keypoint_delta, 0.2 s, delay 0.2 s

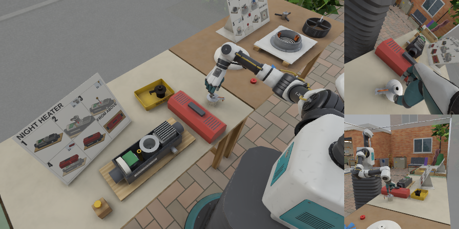R 210 839 767, 0 100 0, -63 0 -78, 28, tips 15 17 124, 15 77 126, 6 43 74, -10 40 66, -21 39 59. Base. Camera 931, -1 80 60, 100 1 0

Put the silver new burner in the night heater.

R495526503492500490506499508t500506499i500493499m500500500r500500500l500500500 B500500500
